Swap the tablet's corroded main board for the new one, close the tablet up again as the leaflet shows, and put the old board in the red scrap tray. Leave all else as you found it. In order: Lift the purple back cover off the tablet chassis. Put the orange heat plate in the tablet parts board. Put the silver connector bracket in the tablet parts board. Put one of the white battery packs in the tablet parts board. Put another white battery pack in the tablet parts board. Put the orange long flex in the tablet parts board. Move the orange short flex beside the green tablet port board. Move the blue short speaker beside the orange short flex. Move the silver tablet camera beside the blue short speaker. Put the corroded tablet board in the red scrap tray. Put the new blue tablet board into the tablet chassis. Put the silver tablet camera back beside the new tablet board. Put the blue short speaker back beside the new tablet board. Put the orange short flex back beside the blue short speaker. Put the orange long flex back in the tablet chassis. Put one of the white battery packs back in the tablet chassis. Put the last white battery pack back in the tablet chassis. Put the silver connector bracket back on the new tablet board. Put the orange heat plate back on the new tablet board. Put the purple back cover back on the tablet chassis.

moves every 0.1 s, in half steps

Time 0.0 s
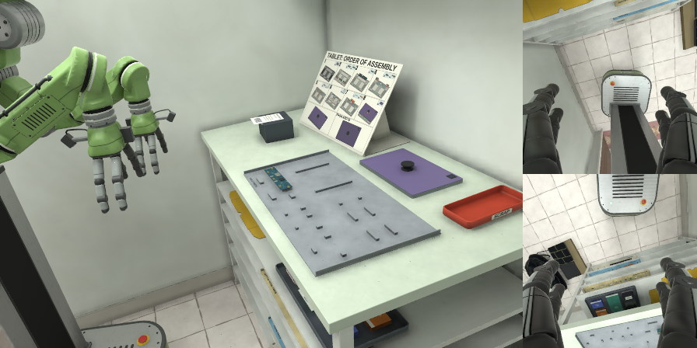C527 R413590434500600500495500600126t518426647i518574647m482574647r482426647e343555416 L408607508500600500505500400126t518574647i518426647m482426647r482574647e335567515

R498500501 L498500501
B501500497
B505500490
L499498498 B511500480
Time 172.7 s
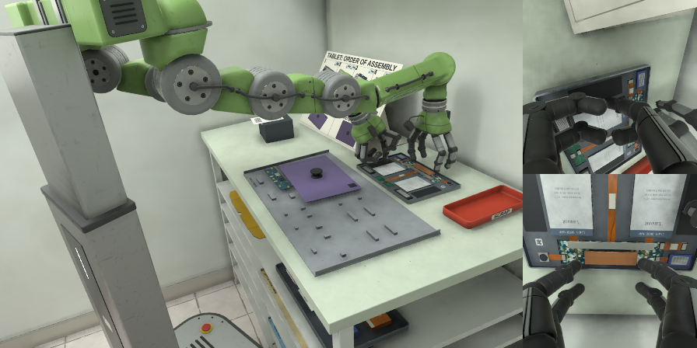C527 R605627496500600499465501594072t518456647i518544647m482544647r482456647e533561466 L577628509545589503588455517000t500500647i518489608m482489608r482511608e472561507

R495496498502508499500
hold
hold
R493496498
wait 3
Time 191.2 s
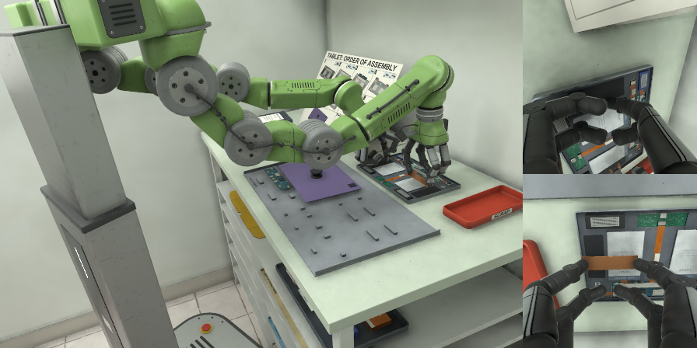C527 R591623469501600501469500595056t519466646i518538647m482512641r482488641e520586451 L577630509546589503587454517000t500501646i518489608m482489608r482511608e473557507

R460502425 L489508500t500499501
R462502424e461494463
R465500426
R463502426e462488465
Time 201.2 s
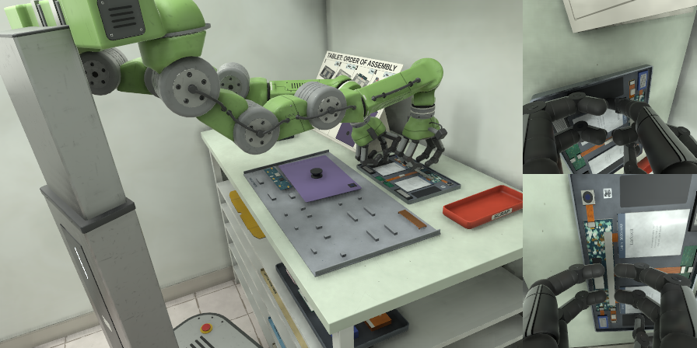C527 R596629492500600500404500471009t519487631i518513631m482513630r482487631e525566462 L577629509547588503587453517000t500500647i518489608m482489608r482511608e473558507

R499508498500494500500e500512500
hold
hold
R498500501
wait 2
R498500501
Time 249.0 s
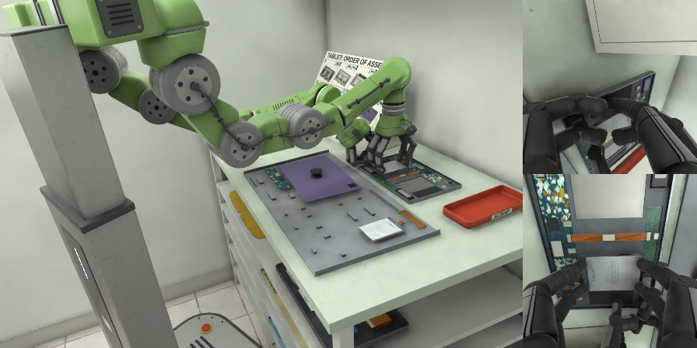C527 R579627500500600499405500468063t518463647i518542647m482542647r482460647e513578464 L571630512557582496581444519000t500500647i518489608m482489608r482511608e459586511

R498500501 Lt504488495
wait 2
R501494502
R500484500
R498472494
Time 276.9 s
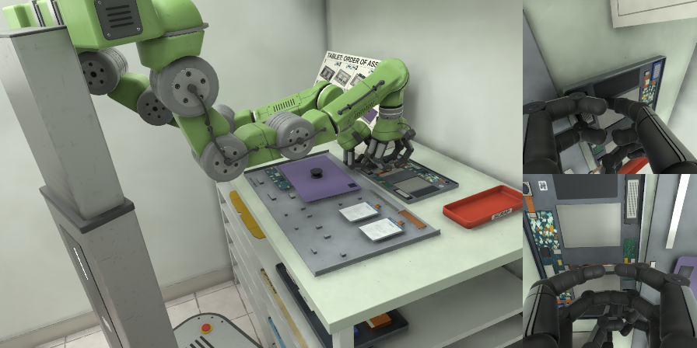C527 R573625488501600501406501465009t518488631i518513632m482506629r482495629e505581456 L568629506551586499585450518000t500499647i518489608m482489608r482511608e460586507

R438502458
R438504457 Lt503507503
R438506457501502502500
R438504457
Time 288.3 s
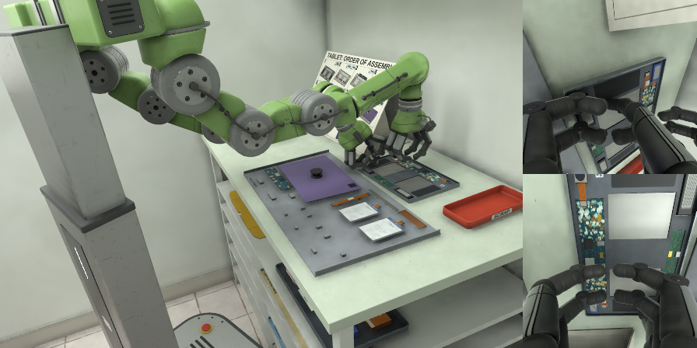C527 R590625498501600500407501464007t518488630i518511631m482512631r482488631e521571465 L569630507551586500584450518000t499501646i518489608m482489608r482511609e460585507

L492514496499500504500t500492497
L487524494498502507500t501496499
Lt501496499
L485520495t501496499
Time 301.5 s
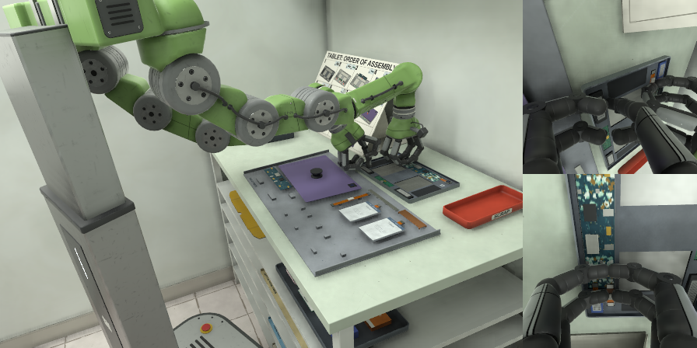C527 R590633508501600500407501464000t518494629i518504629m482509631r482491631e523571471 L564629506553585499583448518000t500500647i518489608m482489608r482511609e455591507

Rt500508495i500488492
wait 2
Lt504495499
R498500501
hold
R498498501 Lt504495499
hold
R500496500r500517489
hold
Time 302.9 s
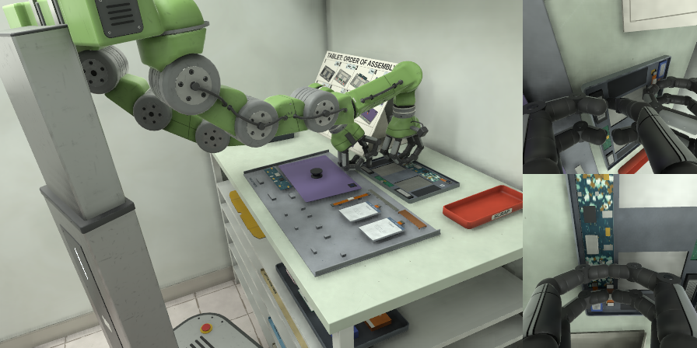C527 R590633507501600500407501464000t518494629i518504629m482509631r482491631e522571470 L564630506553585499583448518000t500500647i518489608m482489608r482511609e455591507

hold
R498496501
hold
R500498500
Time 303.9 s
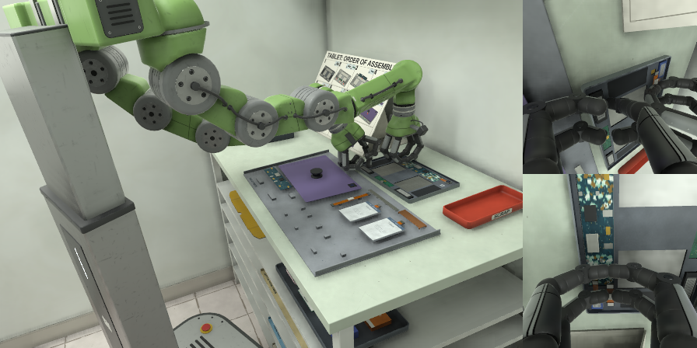C527 R590632508501600500407501464000t518494629i518504629m482509631r482491631e522570471 L564630506553585499583448518000t500500647i518489608m482489608r482511609e455591507

R502490495
R505488483 Lt503494500
R507490472
R513492459
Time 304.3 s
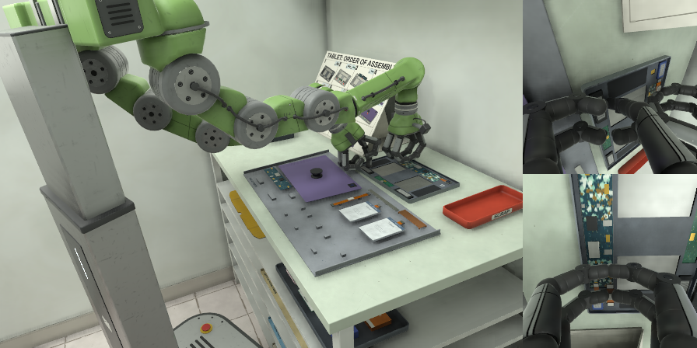C527 R590629504501600500407501464000t518494629i518504629m482509631r482491631e522570469 L564629506553585499583448518000t500500647i518489608m482489608r482511609e455591507

R515496452
R507498449 Lt504495499
R496500446
R487498447
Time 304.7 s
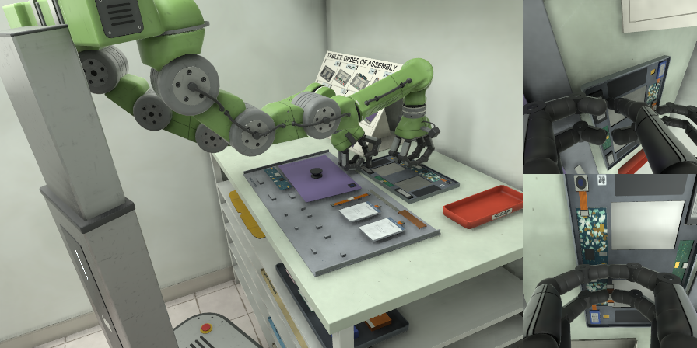C527 R592629494501600500407501464000t518494629i518504629m482509631r482491631e522573463 L564629506553585499583448518000t500500647i518489608m482489608r482511609e455591507

R483496447 Lt504495499
R481498447
R481500447
R481502447
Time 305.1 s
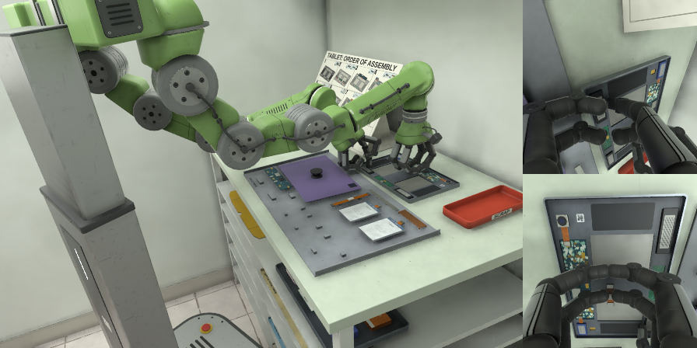C527 R588628483501600500407501464000t518494629i518504629m482509631r482491631e517578456 L564630506553585499583448518000t500500647i518489608m482489608r482511609e455591507

R481502447
R482500449 Lt504495499
R482500449
R486508460
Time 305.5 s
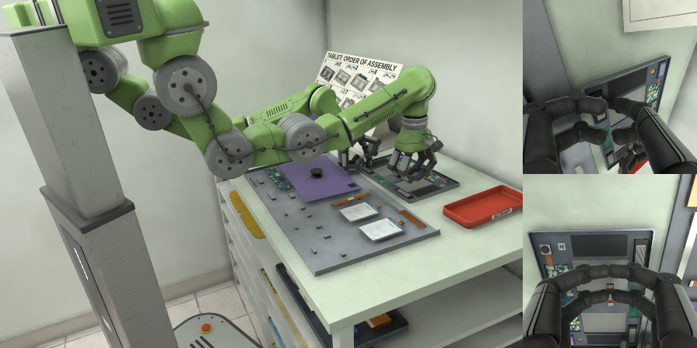C527 R584628472501600500407501464000t518494629i518504629m482509631r482491631e512581451 L564630506553585499583448518000t500500647i518489608m482489608r482511609e455591507

R490516474
R496518489
R499514496
hold
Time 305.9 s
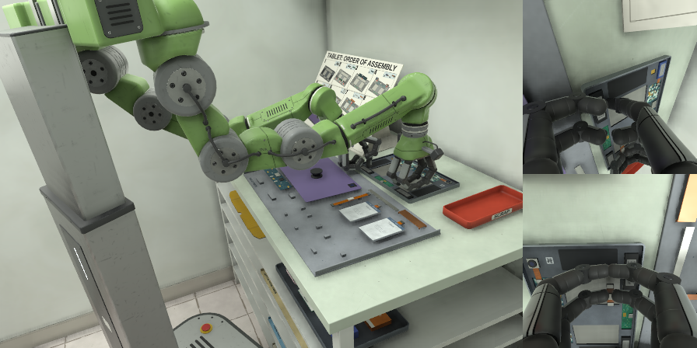C527 R583631468501600500407501464000t518494629i518504629m482509631r482491631e510583449 L564630506553585499583448518000t500500647i518489608m482489608r482511609e455591507

Lt503495499
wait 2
R500502500
R500504500
Lt503494499
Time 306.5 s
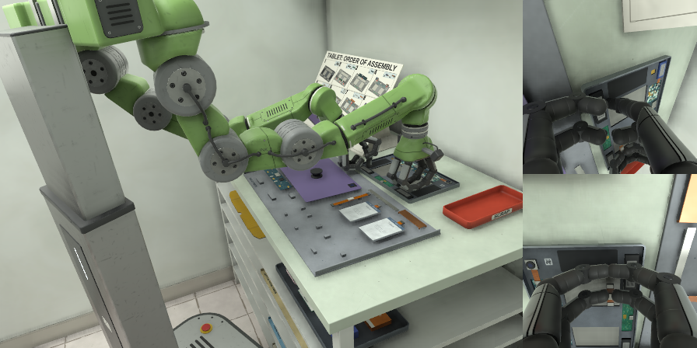C527 R583632468501600500407501464000t518494629i518504629m482509631r482491631e510583449 L564630506553585499583448518000t500500647i518489608m482489608r482511609e455591507

R499504503
hold
R498504501
R500504500
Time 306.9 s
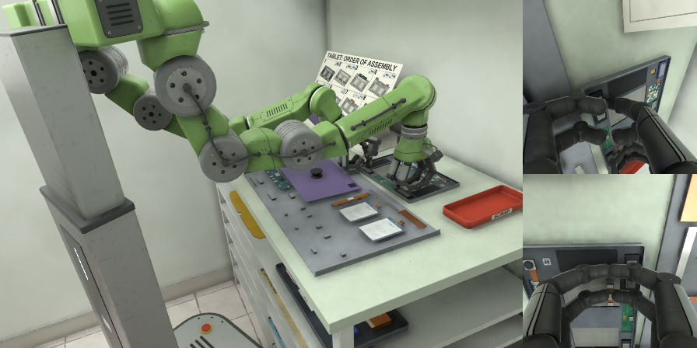C527 R582632468501600500407501464000t518494629i518504629m482509631r482491631e510584449 L564630506553585499583448518000t500500647i518489608m482489608r482511609e455591507

R500504500
R500504500
hold
R500504500
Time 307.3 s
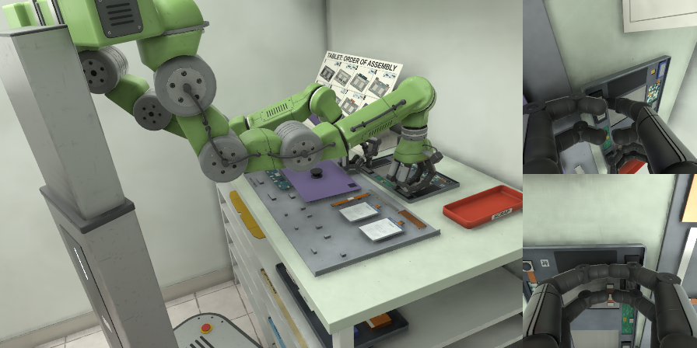C527 R583633468501600500407501464000t518494629i518504629m482509631r482491631e510584449 L564630506553585499583448518000t500500647i518489608m482489608r482511609e455591507

R500504500
hold
R500502500
R500504500
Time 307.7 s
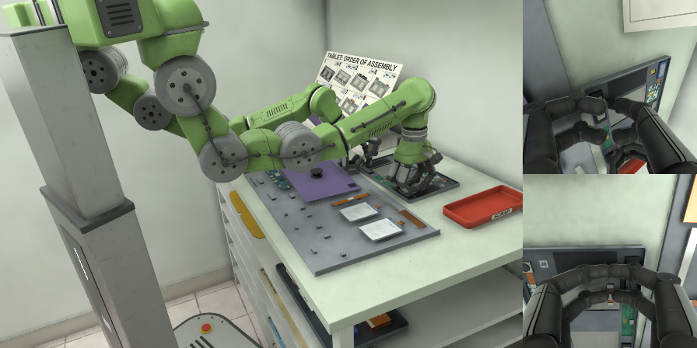C527 R582633468501600500407501464000t518494629i518504629m482509631r482491631e510584449 L564630506553585499583448518000t500500647i518489608m482489608r482511609e455591507

hold
R500504500m500484490
R500500500
hold
hold
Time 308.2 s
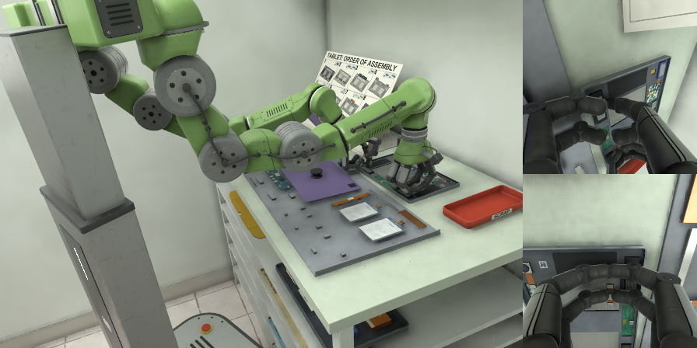C527 R583634468501600500407501464000t518494629i518504629m482509631r482491632e510584449 L564630506553585499583448518000t500500647i518489608m482489608r482511609e455591507

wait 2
Lt504494499
Rt500506496i500490493m500486491r500515490
Rt500501498i500497497m500493495r500508494
Rt500495501i500505501m500501499r500499498
Rt500494502i500508502m500504500r500496499
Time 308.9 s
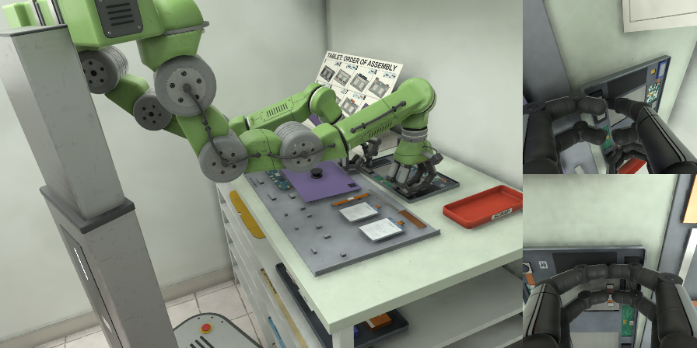C527 R582634468501600500407501464000t518491629i518506629m482510630r482491630e509584449 L564630506553585499583448518000t500500647i518489608m482489608r482511609e455591507

Rt500495502
Ri500505501
hold
Rm500502500
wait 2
R501498502m500501501
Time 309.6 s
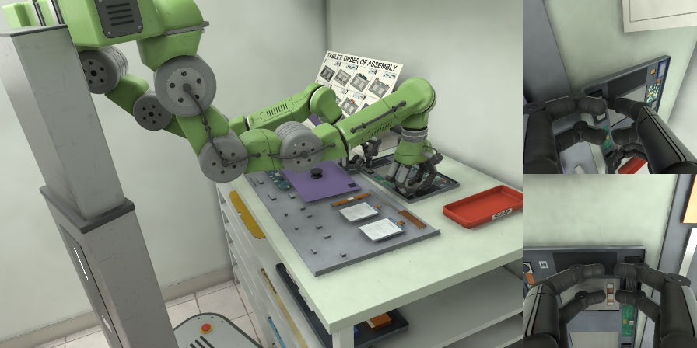C527 R582634468501600500407501464009t518487631i518512630m482513630r482487631e509584449 L564630506553585499583448518000t500500647i518489608m482489608r482511609e455591507

R501494502
R501488502
R501482504m500499500
R505476509
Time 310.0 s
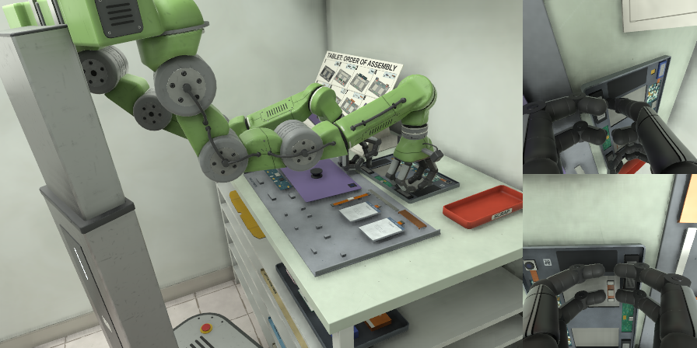C527 R583631468501600500407501464009t518487631i518513630m482514631r482487631e510583449 L564630506553585499583448518000t500500647i518489608m482489608r482511609e455591507

R511472517
R518472526
R523476534
R525480540
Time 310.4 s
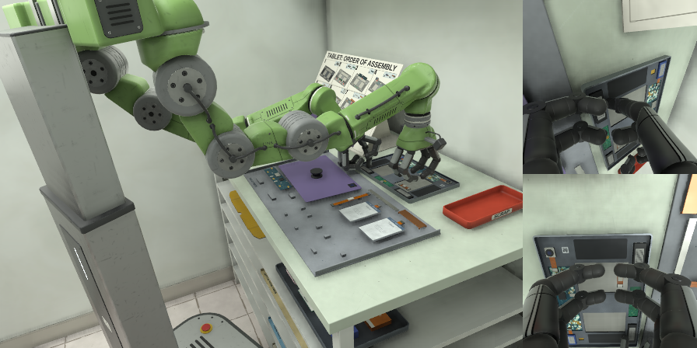C527 R586626473501600500407500464009t518487631i518513630m482513631r482487631e514578452 L564630506553585499583448518000t500500647i518489608m482489608r482511609e455591507

R528484541
R522490532
R511494517
hold
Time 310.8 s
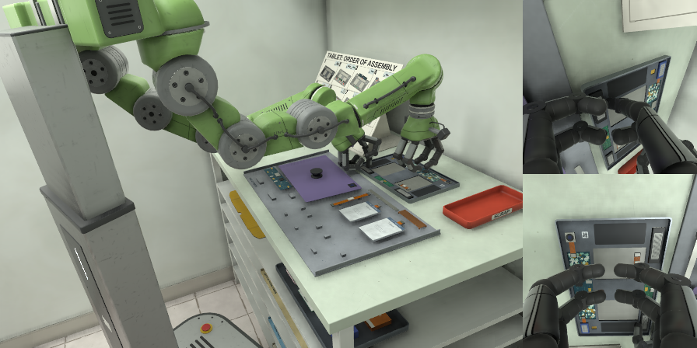C527 R590623479500600499407500464009t518487631i518513630m482513631r482487631e519574455 L564630506553585499583448518000t500500647i518489608m482489608r482511609e455591507

hold
hold
Rt500498502i500503502m500502502r500498502 Lt503494498
Rt500485512i500515512m500515512r500485512
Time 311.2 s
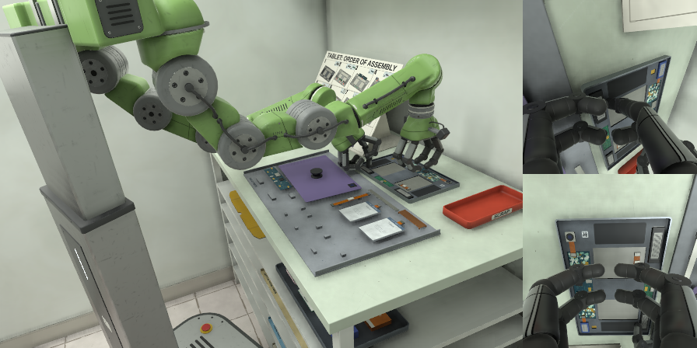C527 R590623479501600500407501464012t518486632i518514632m482514632r482486632e519574455 L564630506553585499583448518000t500500647i518489608m482489608r482511609e455591507

Rt500463518i500537518m500537518r500463518
Rt500451513i500550514m500550514r500450514 Lt503494499
Rt500459504i500545504m500545504r500455504
Rt500473498i500529498m500529498r500471498
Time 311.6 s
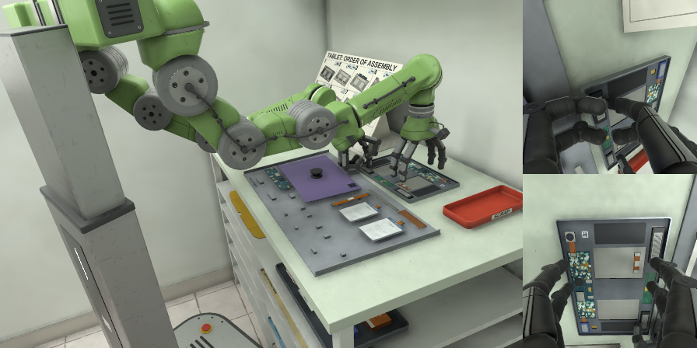C527 R590623479501600500407501464114t519435648i518565648m482566649r482434648e519574455 L564630506553585499583448518000t500500647i518489608m482489608r482511609e455591507

Rt500487498
Rr500495499
hold
Rt500505500i500497500m500497500r500503500
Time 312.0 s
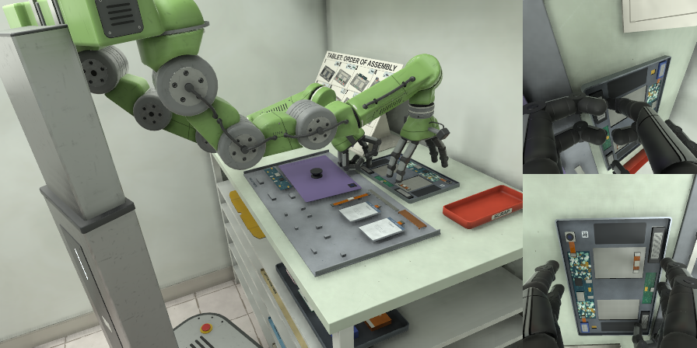C527 R590623479501600500407501464126t519426647i518574646m482574647r482426647e519574455 L564630506553585499583448518000t500500647i518489608m482489608r482511609e455591507

R501502504t500513500i500491500m500491500r500509500
R503502508i500488500m500488500r500512500
R505500513t500509500i500489500m500489500r500511500
R507500519t500506500i500489500m500490500r500511500
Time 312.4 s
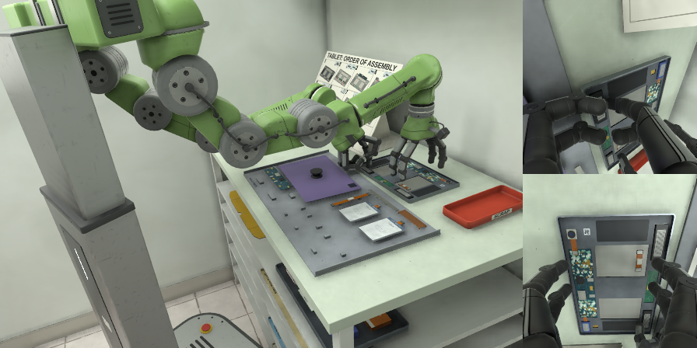C527 R591623481501600500407500464104t519440647i518561647m482561647r482439647e519574456 L564630506553585499583448518000t500500647i518489608m482489608r482511609e455591507

R510500526t500505500i500489500m500490500r500511500
R510502533t500505500i500489500m500490500r500511500
R511500536t500505500i500489500m500490500r500511500 Lt504493499
R510500535t500507500i500488500m500490500r500511500
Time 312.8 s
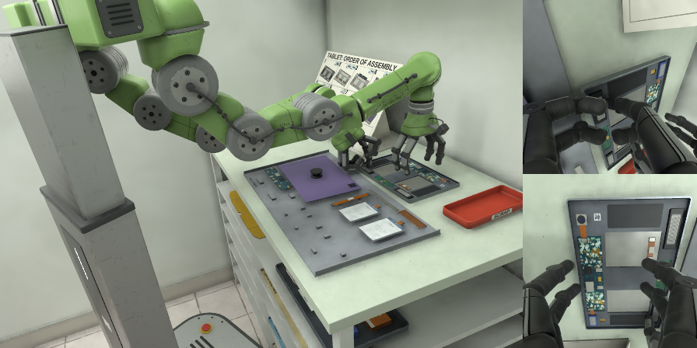C527 R593624487500600499407500464085t519447647i518548647m482549647r482452647e522572459 L564630506553585499583448518000t500500647i518489608m482489608r482511609e455591507

R510500535t500508500i500488500m500489500r500511500
R509498537t500508500i500488500m500489500r500511500 Lt504494499
R507500538t500508500i500488500m500489500r500512500
R505502538t500508500i500488500m500488500r500512500 L492534501
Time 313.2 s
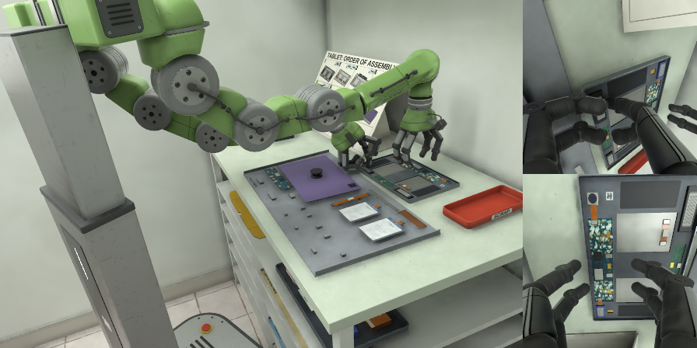C527 R595624495500600499407500464060t519457647i518534647m482536647r482465647e525568464 L564629506553585499583448518000t500500647i518489608m482489608r482511609e455591507

R503504537t500508500i500488500m500488500r500512500
R503504537t500511500i500488500m500487500r500513500
R501506538t500512500i500487500m500487500r500513500
R499504539t500512500i500487500m500487500r500513500
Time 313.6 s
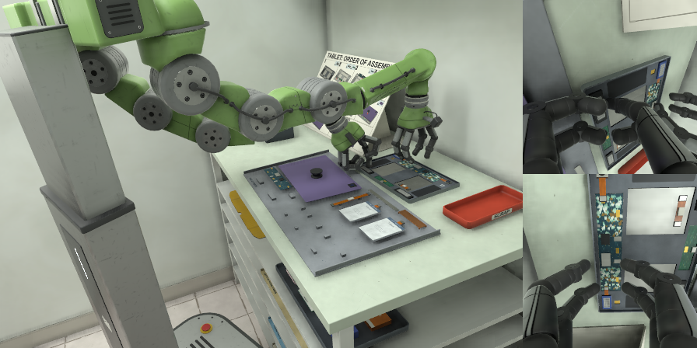C527 R595625502500600499407500464033t519470647i518519647m482522647r482480647e527565468 L564629506553585499583448518000t500500647i518489608m482489608r482511609e455591507

R496504537t500513500i500494500m500488500r500506500
R495504538t500513499i500494499m500493499r500506499
R491506535t500513499m500495499
R489508534t500504498i500491497m500492497r500509497
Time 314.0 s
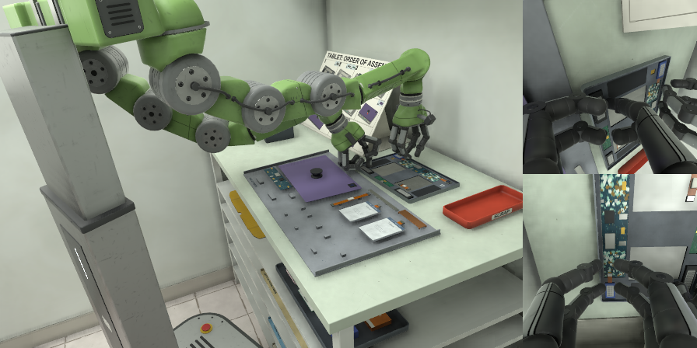C527 R594626510501600500407500464010t519485646i518512646m482512647r482487646e527562472 L564629506553585499583448518000t500500647i518489608m482489608r482511609e455591507

R491508527t500501500i500499500m500499500r500502500
R493506522t500500501i500499500m500499500
R495504515t500507498i500493497m500492497r500507497
R495502510t500501501i500502501m500501501r500499501 Lt504495498
